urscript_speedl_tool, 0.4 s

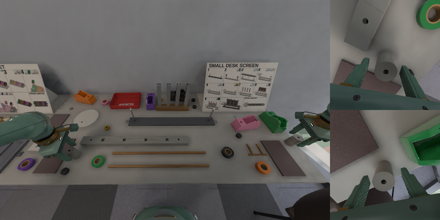R 660 498 271, 0 100 0, 24 0 97, 63. L -434 499 206, 0 100 -1, 28 -1 -96, 62. Base. Head 0 47. Camera 549, 0 73 68, 100 0 0

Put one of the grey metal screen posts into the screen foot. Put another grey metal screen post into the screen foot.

speedl(in_tool([0.000, 0.001, 0.001, 0.00, 0.00, 0.00]), a=5) # right
rq_move(203) # right
speedl(in_tool([0.000, -0.001, 0.002, 0.00, 0.00, 0.00]), a=5) # left
rq_move(204) # left
set_base([0.000, 0.000, 0.000])
set_head([0.00, 0.00])
